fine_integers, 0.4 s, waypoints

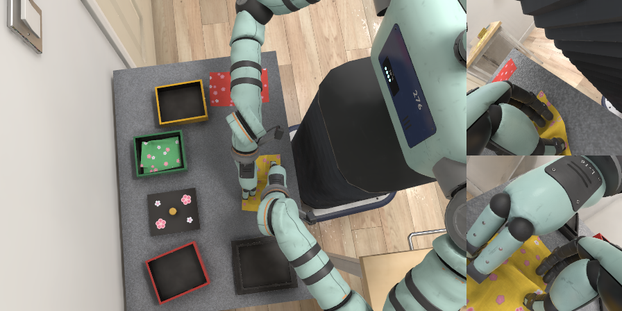R 387 53 12, 0 1 -100, 25 97 1, 25, tips 13 22 104, 18 59 105, 3 59 105. L 321 67 12, 0 0 -100, 25 97 0, 25, tips 13 -21 104, 18 -58 105, 4 -59 105. Base. Camera 440 169 918, -3 -21 -98, -97 23 -2
38732,5293,1216,3997,31150,126,2469,1285,2177,10410,1777,5918,10501,324,5894,10503,32095,6656,1214,3918,31142,-39,2458,1300,-2145,10419,1779,-5810,10513,362,-5915,10505,0,0,0

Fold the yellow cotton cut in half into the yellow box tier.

38694,5271,966,4010,31153,104,756,1363,3507,10103,1774,5015,10308,336,5641,10401,32067,6710,1083,3921,31141,-17,730,1390,-3450,10110,1775,-4994,10290,357,-5609,10415,8,11,-2
